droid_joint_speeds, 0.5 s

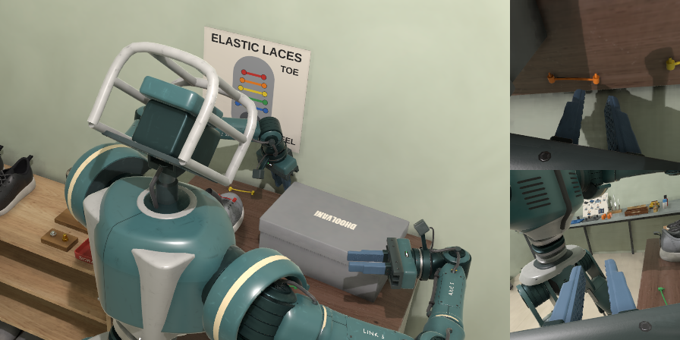R joints 61 43 -65 75 -24 107 -92, 393 -156 200, -70 71 -5, 71 70 0, 24. L joints 83 40 -91 73 -106 65 -143, 632 270 63, 36 0 -93, 0 100 0, 24. Torso joints 405. Base. Camera -546 -764 1113, 60 59 -54, 73 -68 7

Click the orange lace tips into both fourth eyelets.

[0.00, 0.00, 0.00, 0.00, 0.00, 0.00, 0.00, 0.79, -0.03, -0.03, 0.00, -0.06, 0.00, -0.03, -0.03, 0.81, 0.000, 0.000, 0.000, 0.000]
